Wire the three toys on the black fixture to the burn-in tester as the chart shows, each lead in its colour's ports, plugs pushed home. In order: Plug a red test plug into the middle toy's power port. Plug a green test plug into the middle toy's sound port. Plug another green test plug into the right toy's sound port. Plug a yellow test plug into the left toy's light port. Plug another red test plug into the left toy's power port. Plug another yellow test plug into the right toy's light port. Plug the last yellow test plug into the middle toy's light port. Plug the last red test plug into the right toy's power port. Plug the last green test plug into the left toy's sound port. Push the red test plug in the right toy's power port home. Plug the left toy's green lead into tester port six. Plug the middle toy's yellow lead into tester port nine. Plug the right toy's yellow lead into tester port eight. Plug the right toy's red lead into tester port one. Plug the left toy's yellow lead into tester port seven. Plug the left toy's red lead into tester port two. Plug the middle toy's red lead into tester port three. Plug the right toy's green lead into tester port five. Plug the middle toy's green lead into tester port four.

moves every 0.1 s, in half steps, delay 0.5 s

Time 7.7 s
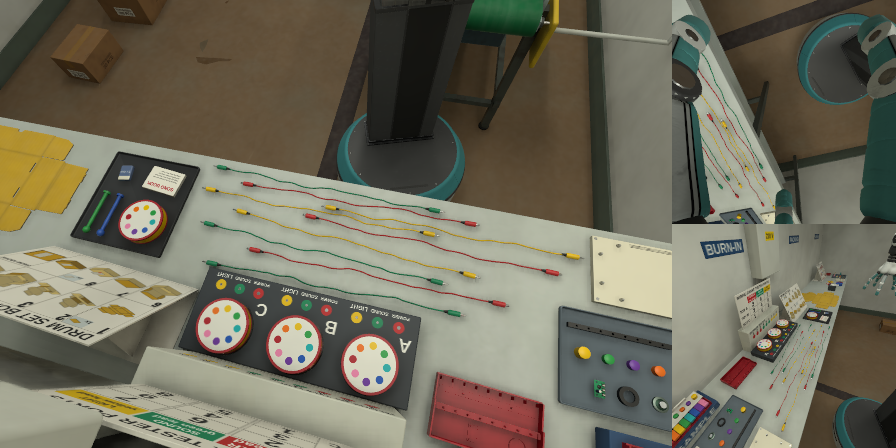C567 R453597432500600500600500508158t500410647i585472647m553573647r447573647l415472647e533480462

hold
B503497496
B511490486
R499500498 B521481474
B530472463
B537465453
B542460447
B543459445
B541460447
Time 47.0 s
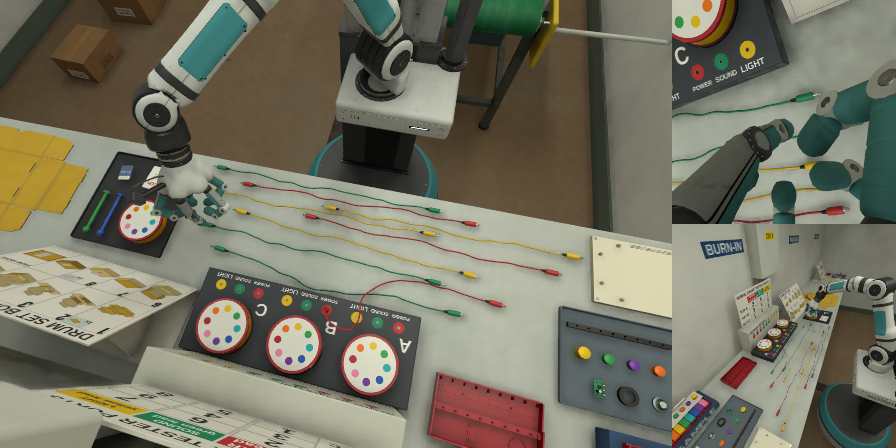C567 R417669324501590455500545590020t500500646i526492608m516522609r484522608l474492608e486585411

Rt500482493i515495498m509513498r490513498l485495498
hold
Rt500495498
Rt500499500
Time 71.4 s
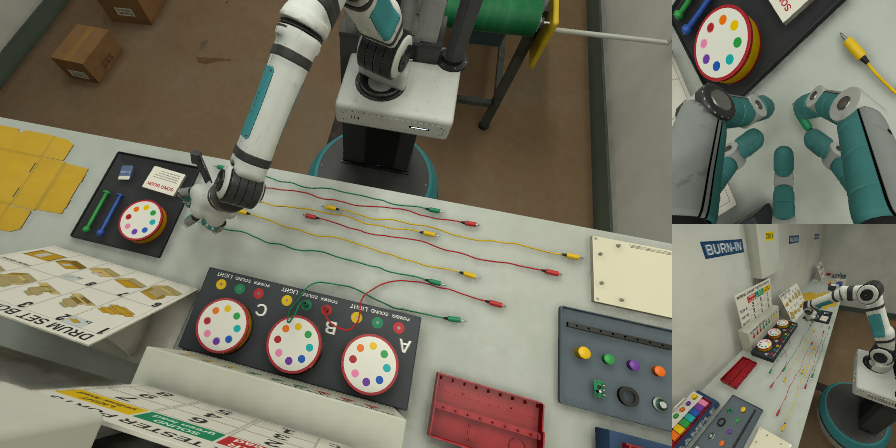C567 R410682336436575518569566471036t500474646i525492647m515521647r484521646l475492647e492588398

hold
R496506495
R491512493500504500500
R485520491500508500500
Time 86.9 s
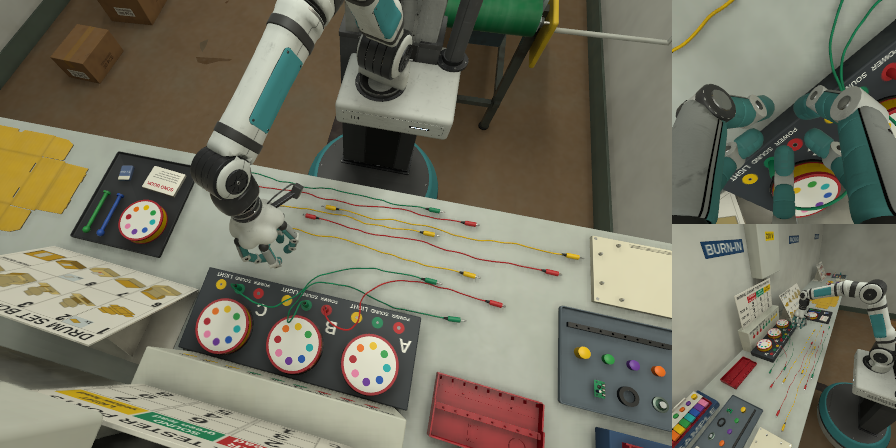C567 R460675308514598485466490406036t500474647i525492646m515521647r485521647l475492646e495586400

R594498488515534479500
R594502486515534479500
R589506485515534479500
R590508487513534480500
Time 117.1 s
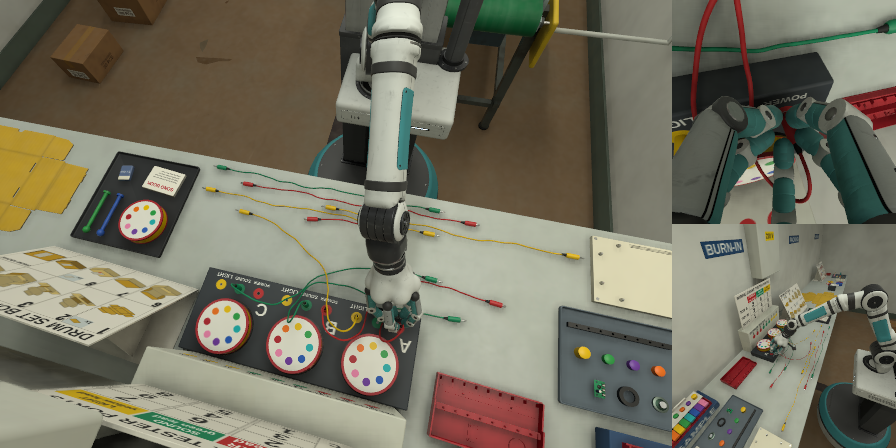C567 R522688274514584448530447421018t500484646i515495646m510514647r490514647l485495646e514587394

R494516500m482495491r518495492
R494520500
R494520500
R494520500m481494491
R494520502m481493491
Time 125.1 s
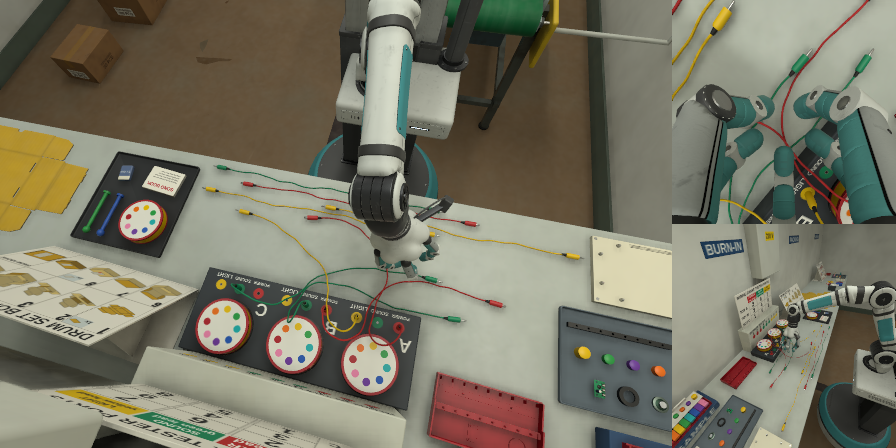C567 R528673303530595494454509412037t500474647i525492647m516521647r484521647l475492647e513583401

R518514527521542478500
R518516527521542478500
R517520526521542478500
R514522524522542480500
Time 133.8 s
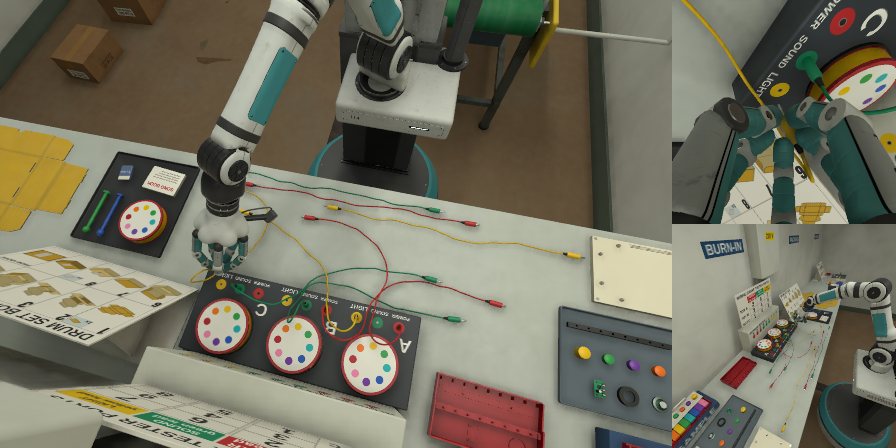C567 R427679301472583452457445429017t500484647i515495646m511513647r490513647l485495646e493585404

hold
hold
Rm487498495
R494506500
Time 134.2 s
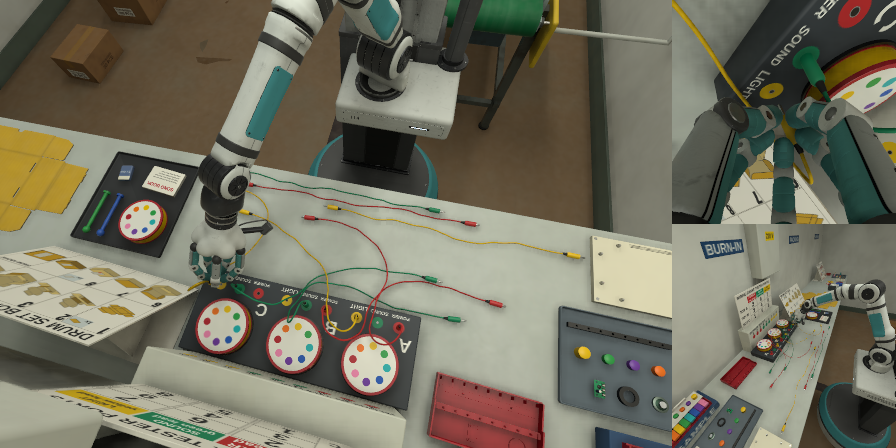C567 R424683297470581450462441429017t500484647i515495646m511513647r490513647l485495646e491588400

Rr511499495
hold
Rr512499495
Rm487498495
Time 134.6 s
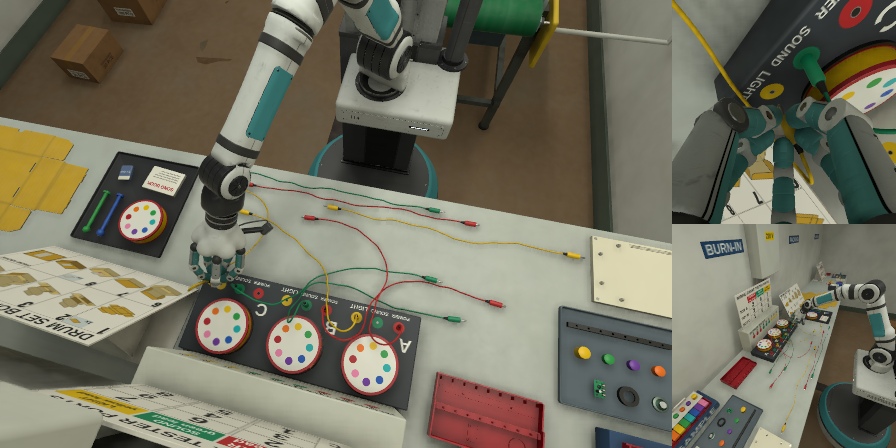C567 R424683297470581450461441429017t500484647i515495646m511513647r490513647l485495646e491588400

R496506500
R498512501500500496500m486498495
R498518501500500494500
R498518501
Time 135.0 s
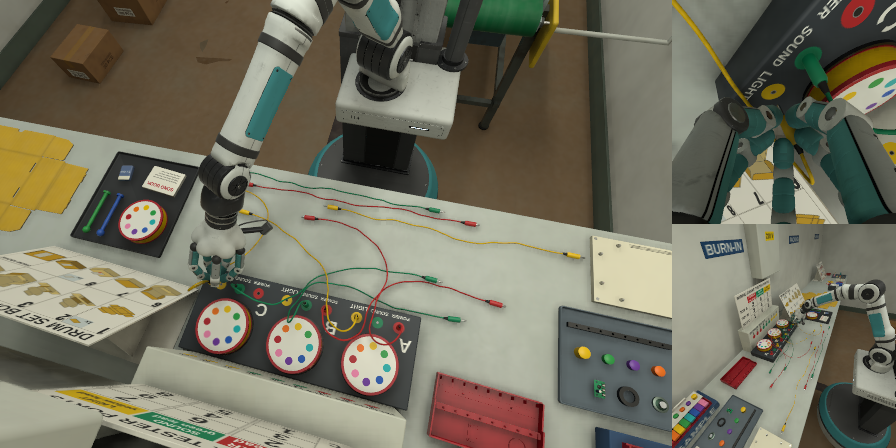C567 R424683297470581450461441429017t500484647i515495646m510513647r490513646l485495646e491588400

R498516501r513499496
R497514499
R496514500
R495512498
R495510498r514498495
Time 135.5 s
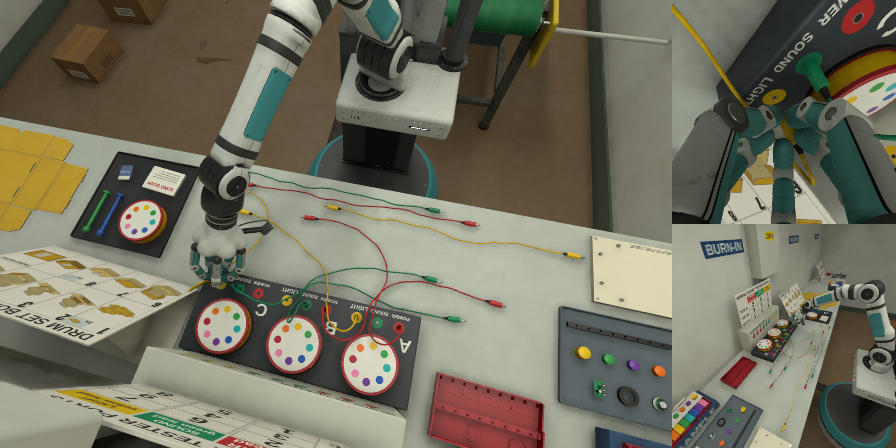C567 R424685297472581449460442429017t500484647i515495646m510513647r490513646l485495646e490588400

hold
Rm486497494
Rr514497495
hold
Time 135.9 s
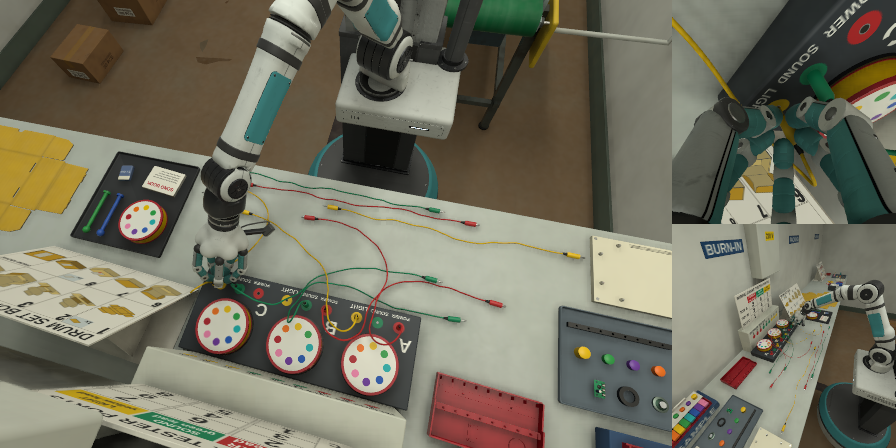C567 R425687297472581449460442429017t500484647i515495646m510514647r489514647l485495646e490589399

R496510502
R500510504r515497494
R500512506504500498500
R498512505505500496500
R497514503509500494500m485496494r515496494
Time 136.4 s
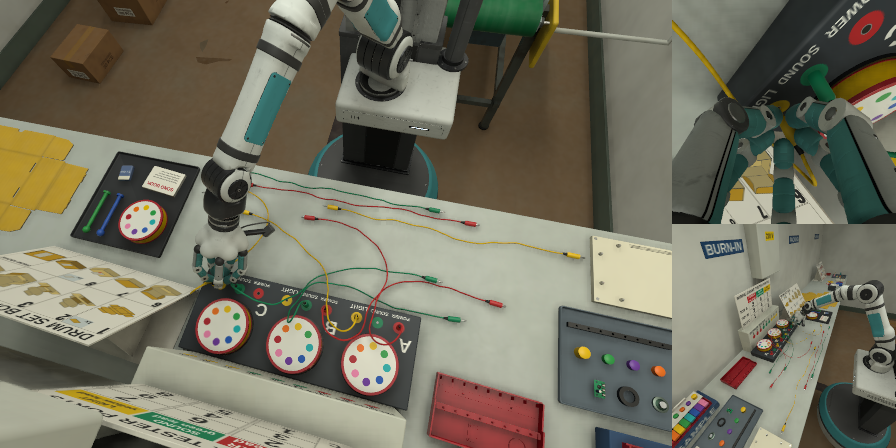C567 R425687297472581449460442429017t500484647i515495646m510514647r489514647l485495646e490589399

R498514501516500491500
R497512499519500488500m485496493r515496493
R497512497521500487500
R497514497518500491500r516495493
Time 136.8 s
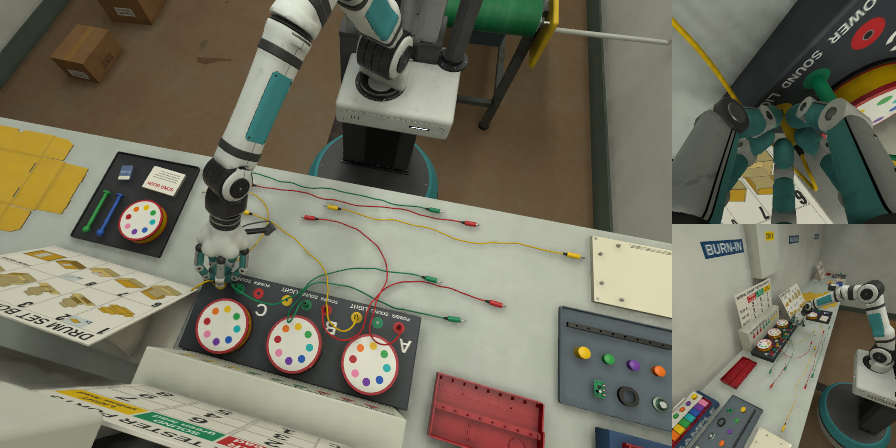C567 R425688298472582450460443429018t500484647i515495646m510514647r490514647l485495646e490588399

R497514497511500495500m485495493r516495493
Rr516495492
Rm484495493
Rr517494492
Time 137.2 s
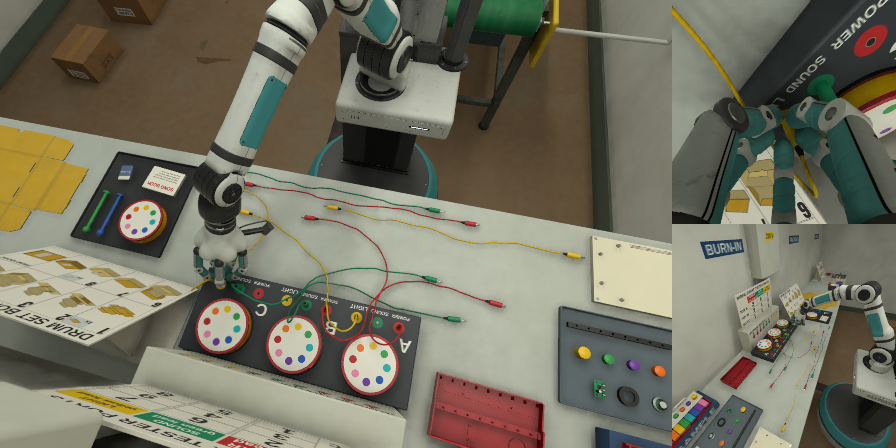C567 R425688298476587457457451424018t500484647i515495646m510514647r489514648l485495646e488590397

R497512499503500497500t500497500i502499501m485497493r515496493l498499501
R497506497505500496500t500494500i506498500m488500493r513500493l494498500
R496502495507502495500t500491500i509497500m490504493r510503493l491497500
R494500491509502494500t500492500m492506494r509505493
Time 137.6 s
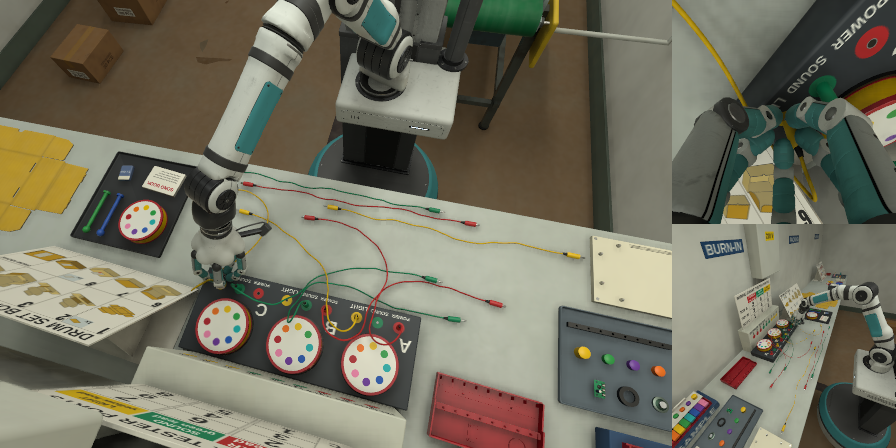C567 R425688298479591463456458421018t500484647i515495646m510514647r489514647l485495646e487592395

R491498489510502494500m492506496r509505495
R486494482510502494500t500498500m493507498r508506497
R485492478510502494500m493507499
R485490478507502497500m494509500r507508500
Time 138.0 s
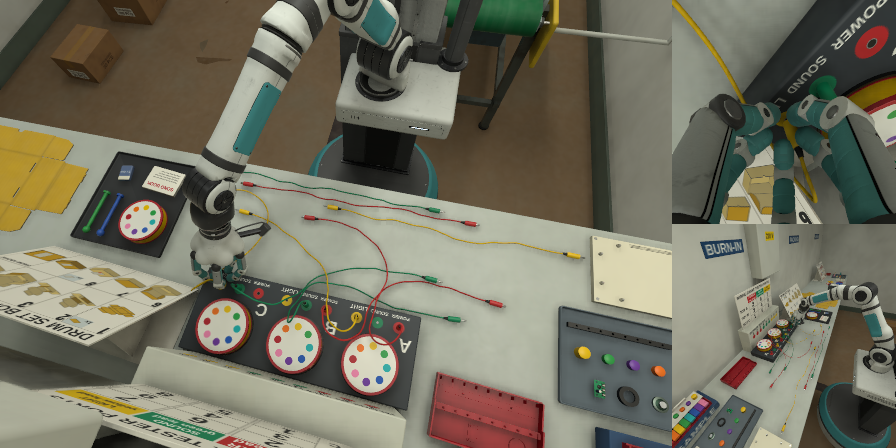C567 R425688298480591464455459421020t500482647i517494647m511514646r489515647l483494647e487592395

R486492482506502498500m495508501r505507501
Rm506501503r494501504
R495502493i502503501m507498504r492499504
Rm507497503r492498503
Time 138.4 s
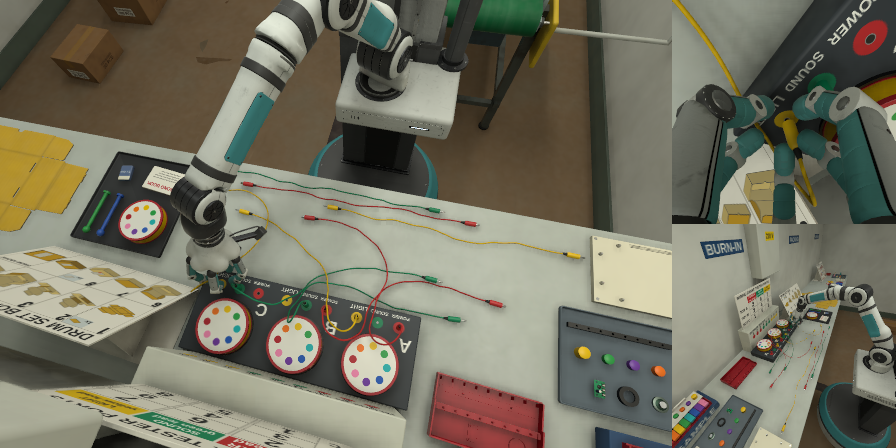C567 R424688297485595473452469418027t500474647i524492646m512515642r489516642l476492646e484595391

Ri503504501
Rt500502500i500504500m501498500r499498500l501501500
Rt500505500i496505500m498496500r502496500l504502500
Rt500505500m497496500
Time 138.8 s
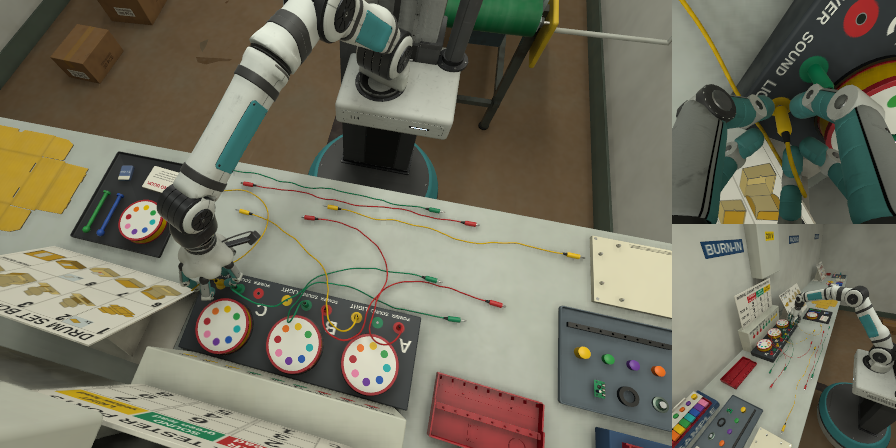C567 R423687295486596476450472418035t500474647i523489646m510524644r491523645l476492646e482599388

Rt500505500i496504500m497496500r503496500l505501500
Rt500505500i496503500m497496500r503496500l505501500
Rt500505500i495502500m497496500r503496500l505501500
Rt500505500i495502500m497496500r503496500l505502500
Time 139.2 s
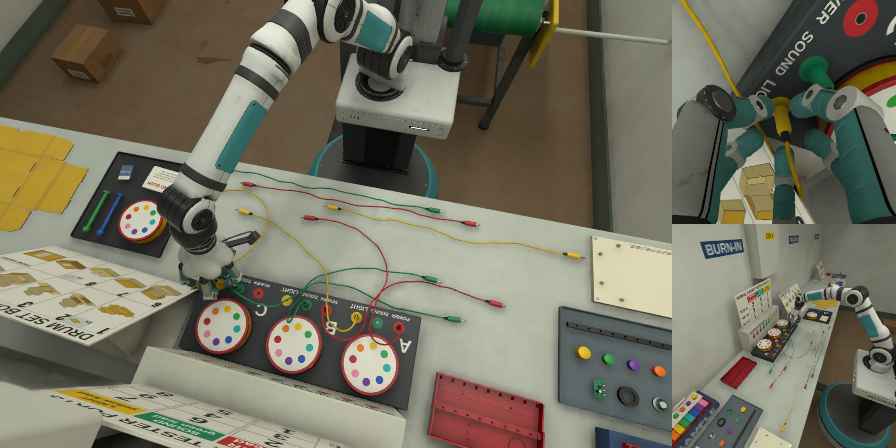C567 R423687295486596476451472418035t500475647i523490647m515521647r485521646l476492646e482599388

Rt500505500i495502500m497495500r503496500l505502500
Rt500505500i495502500m497495500r503496500l505502500
Ri495502500m497495500r503495500l505502500
Rt500500499i494502500m496495500r503495500l505502500
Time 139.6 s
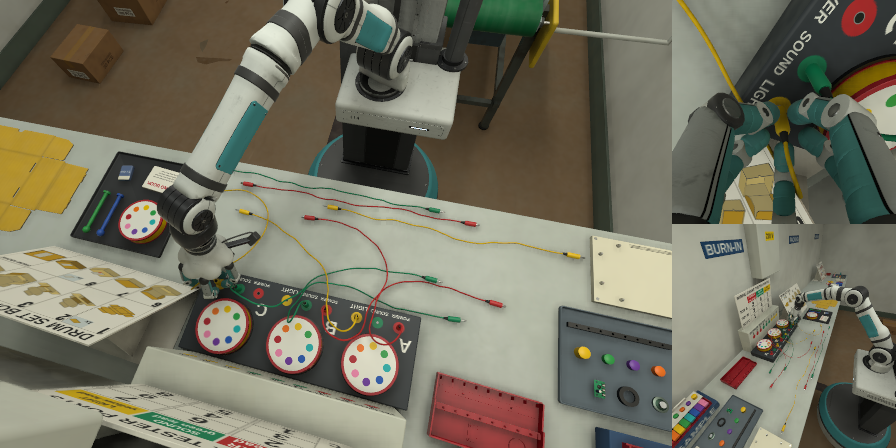C567 R423687294486596476450472418025t500480647i518493647m512517647r488517647l481494647e482599388

R497508499t500499499i499500499m499499499r503495499l506502499
R497514499t500508496i489504493m494492494r506492494l509503494
R497522499t500520489i475508481m485479481r515480482l524508482
R499526498t500528481i463512467m478469468r521471468l535511468
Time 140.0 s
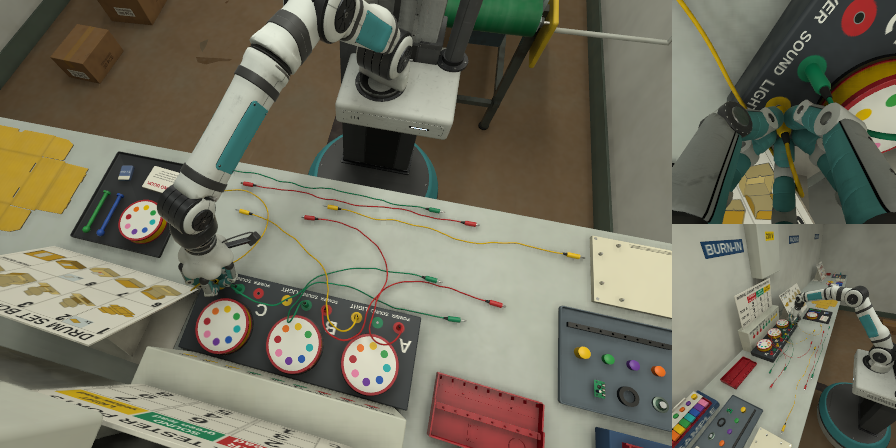C567 R423687294486596476450472418013t500486647i513496647m509512647r491513647l486496647e482599388

R499528498t500528479i461512464m477468464r522469465l537511465
R497530499i462511464
hold
Ri462510465l536510467
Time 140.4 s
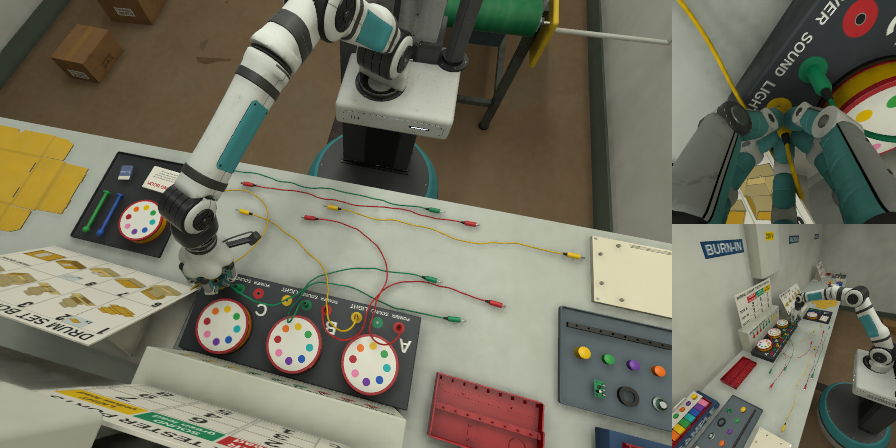C567 R423687295486596475450472418009t500487646i512496648m507510647r493510647l489496648e483599388

hold
hold
R497518497t500514491i478506485m487481485r513482485l520506486
R497514497t500501500i499500500m500499500r500499500l501500500
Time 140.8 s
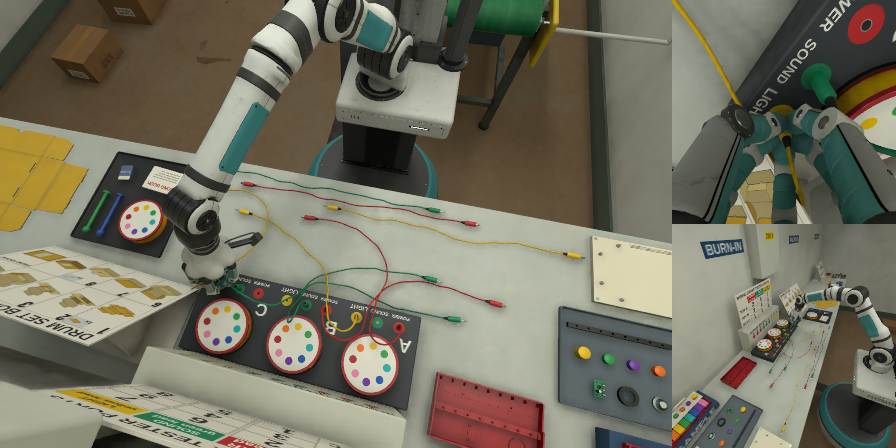C567 R423689295485596475450471418005t500490645i510498646m506510646r494509646l490498646e482599388

R497512497t500499500i501500500m500501500r500501500l499500500
R495508498
R495504498t500499499i500500499m500500499r500500499l500500499
R497500497i500500499m500500499l500500499
R497492497t500495499i504498499m503503499r497503499l496498499
R497484499t500490500i509496499m506507499r494507499l491496500
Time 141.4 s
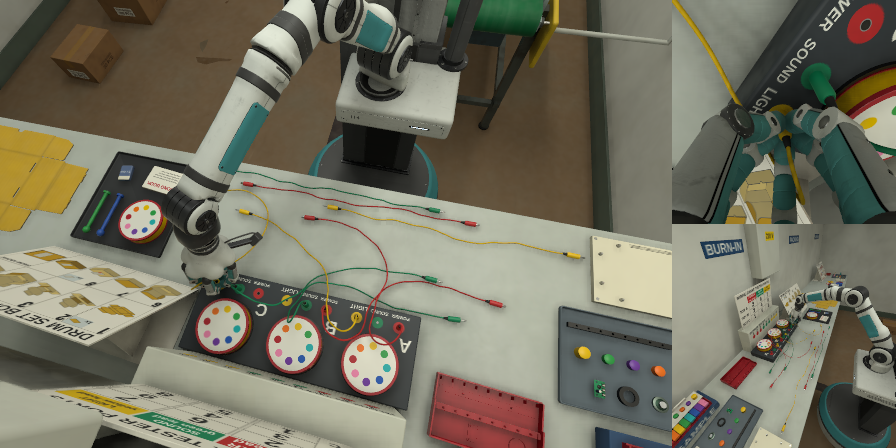C567 R423689295486596475450472418008t500489646i511498647m507511647r493511647l489498646e482599388

R502484504t500486501i513495500m508509500r492510500l487495500
R504490509t500490502i510496501m506507501r494508501l490496501
R508494514t500495501i505498501m503504501r497504501
R509496518l498499501
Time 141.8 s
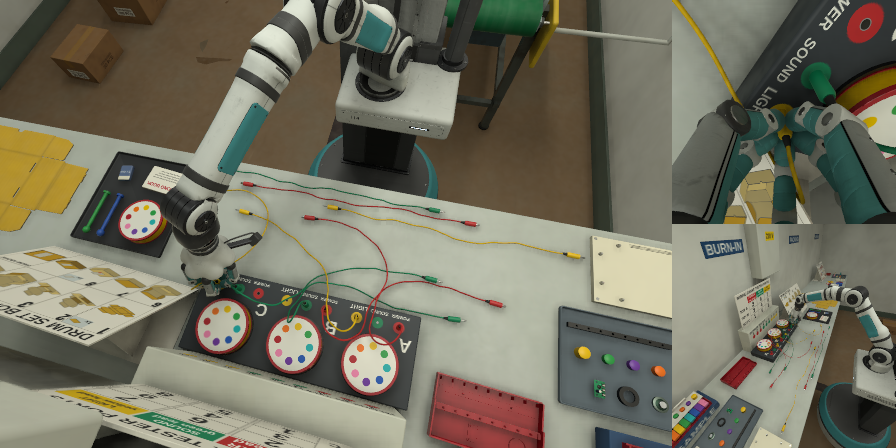C567 R423689295486596476450472418011t500488645i513497647m508512647r492512647l488497646e482599388

R511498521i500499500
R512498523
R514496524
R517490526502498499500
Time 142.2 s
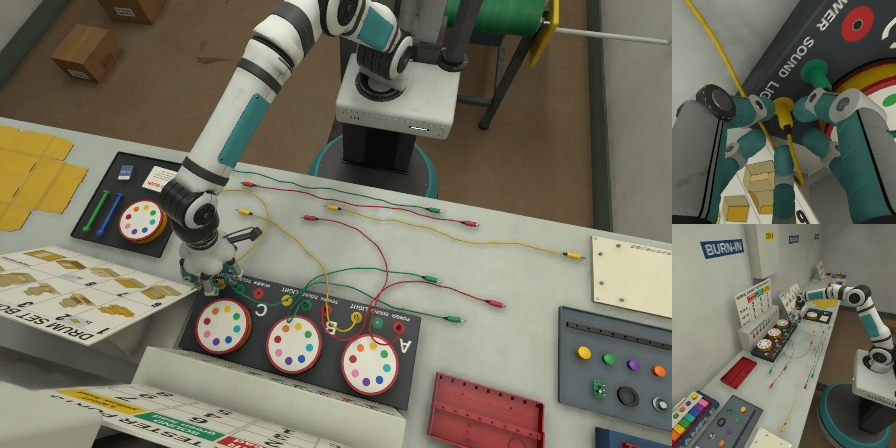C567 R424685296486596476450472418033t500475646i523493646m514520646r486520646l477493646e484597390

R522482532507492501500
R527476539512484504500
R538474541517474506500
R548478539523468508500
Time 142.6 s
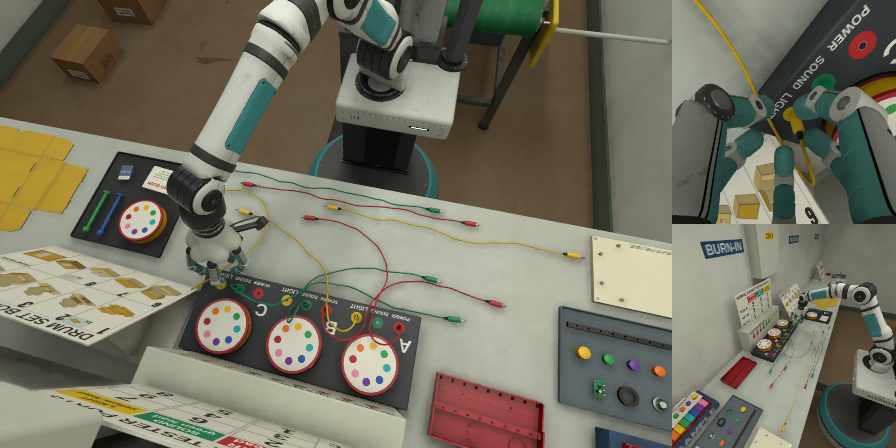C567 R427683302486596476450472418036t500474646i524492646m515521647r485521647l475492647e486593394

R553484535528464510500
R553488530528462510500
R553492528528460510500
R553494530528462510500
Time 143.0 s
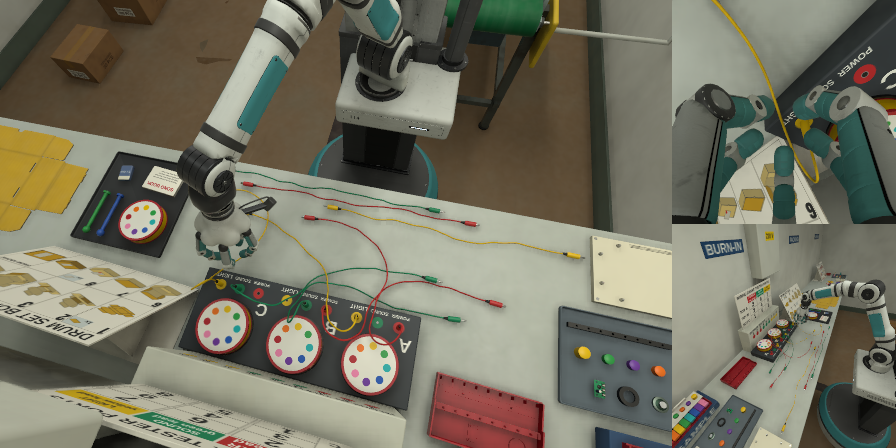C567 R432679309485597479456474414036t500474646i524492646m515521647r485521647l475492647e491588400

R553496528527462508500
R550498527527462508500
R548502528528462510500
R548502528528462510500
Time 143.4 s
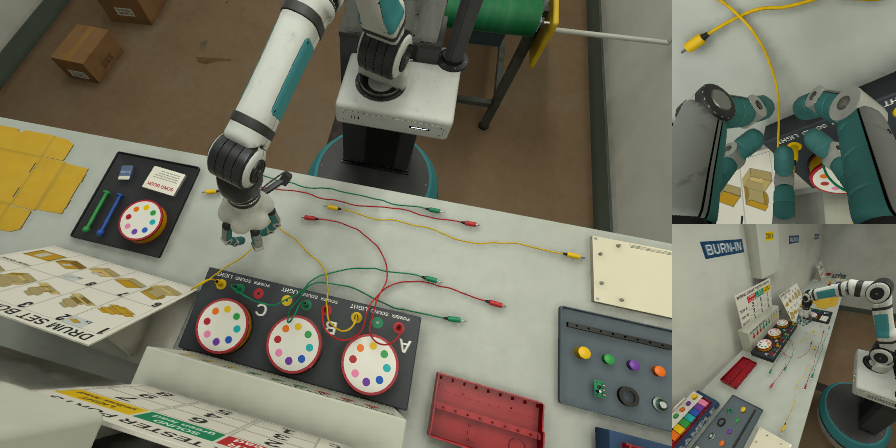C567 R445674319481598494486491401036t500474646i524492646m515521647r485521647l475492647e499583405

R548506528528462510500
R549510530528462510500
R547512531527462508500
R547512531527462508500
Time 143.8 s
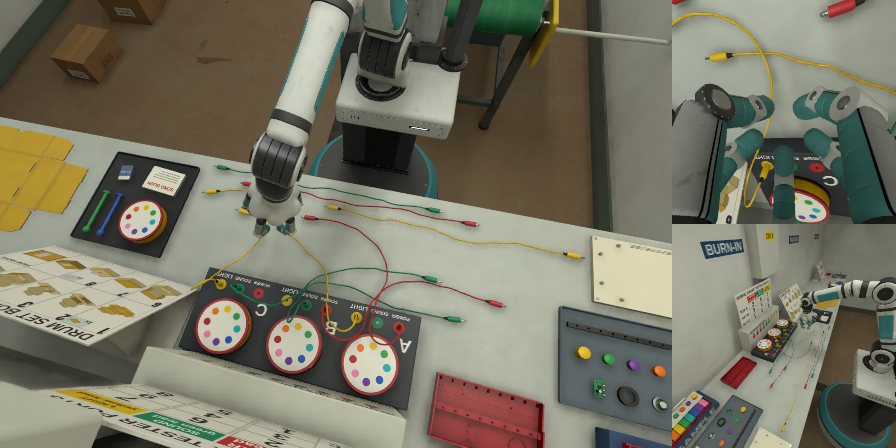C567 R456672325474596505512509401036t500474646i524492646m515521647r485521647l475492647e505581409

R546512529528460510500
R548514528528460510500
R547516526528462510500
R544520523527462508500
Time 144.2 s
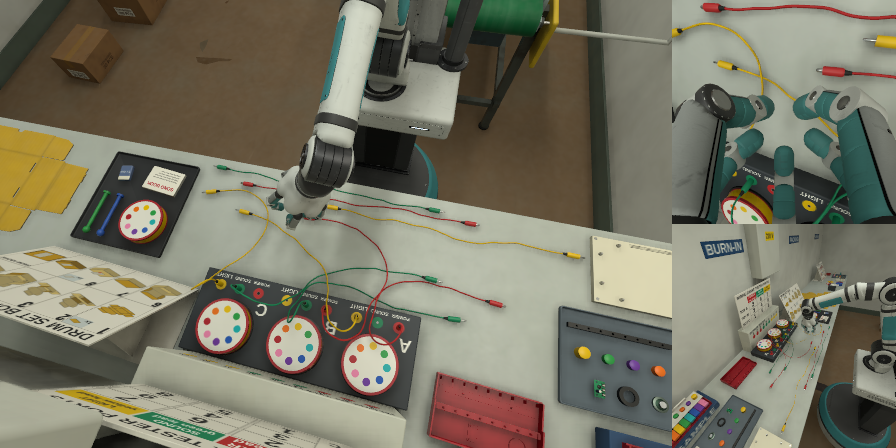C567 R468673334461591516541533415036t500474646i524492646m515521647r485521647l475492647e510579413

R542530524527462508500
R538540524525464509500
R526552515521468509500
R514560507517476506500
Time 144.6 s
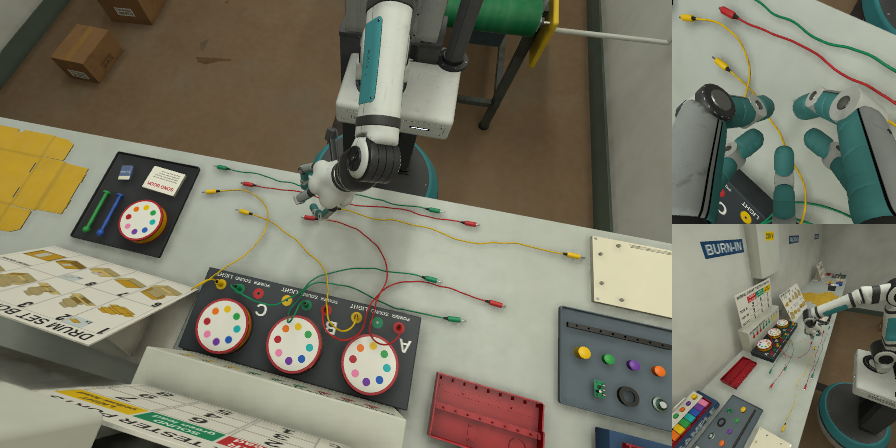C567 R479675341448583521560553440036t500474646i524492646m515521647r485521647l475492647e514578416

R503552503512484504500
R498540501507490501500
R497522499
hold
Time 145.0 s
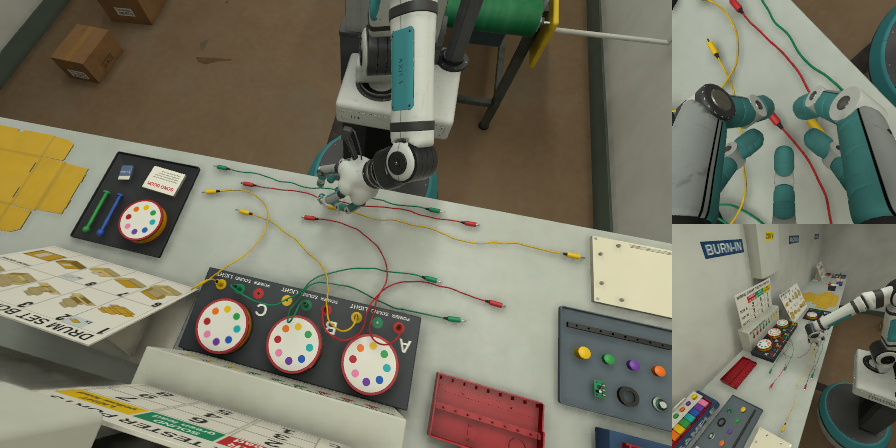C567 R488681346436574519568566470036t500474646i524492646m515521647r485521647l475492647e518578417

hold
R497504499
R497506497
R493514492500498500500
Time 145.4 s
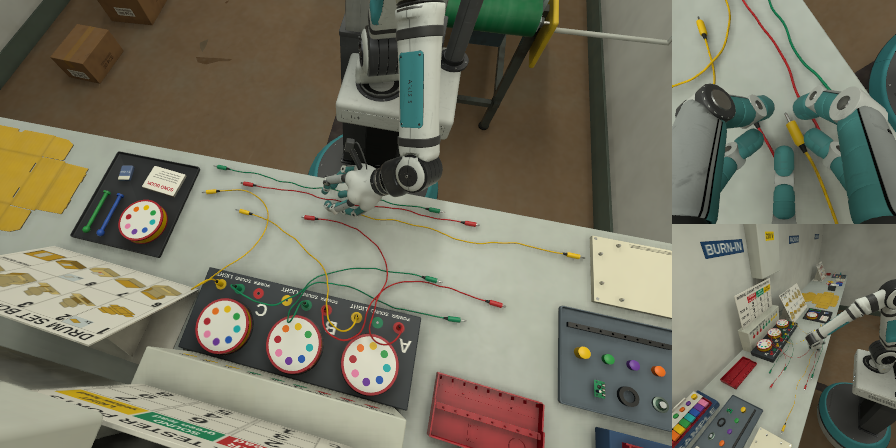C567 R489691347432571518569570483036t500474646i524492646m515521647r485521647l475492647e519579411

R489524489
R490532491
R495534493498500501500
R497528497
R497522499500498500500
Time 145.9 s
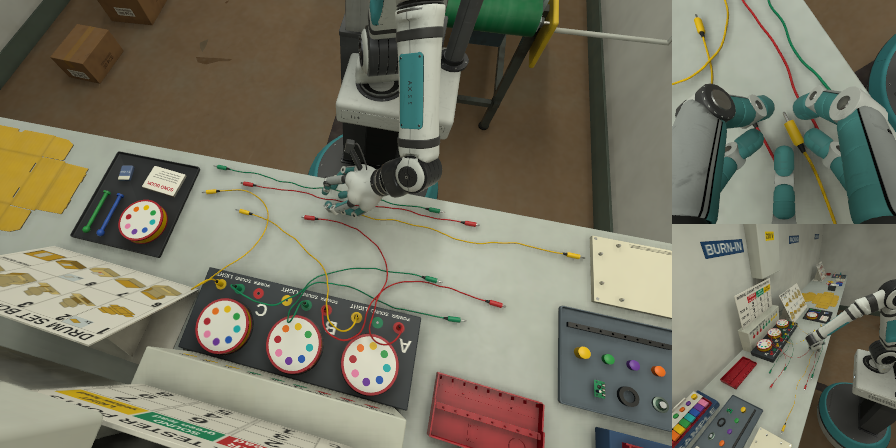C567 R489691347432571518569570483036t500474646i524492646m515521647r485521647l475492647e519580410

hold
hold
hold
R495510498t500503500i497501500m498499501r502499501l504501500
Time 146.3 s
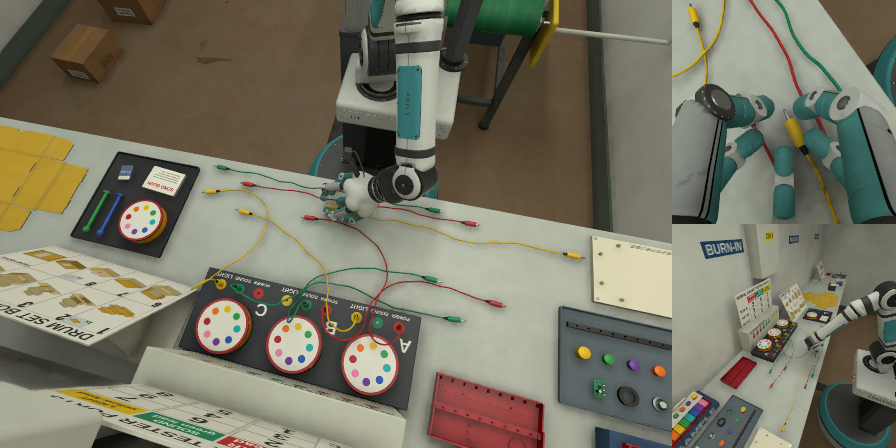C567 R487697346431571517569571483036t500474646i524492646m515521647r485521647l475492647e519581406

R496512500t500507500i494502500m497498500r503497500l505501500
R496512500t500507500i496502500m497498501r503498501l505501500
R496512500i496502500m496498501r503498501l505502500
Rt500504500i496502500m497499501r503498501l505502500
R496506500t500503500i496501500l505502500
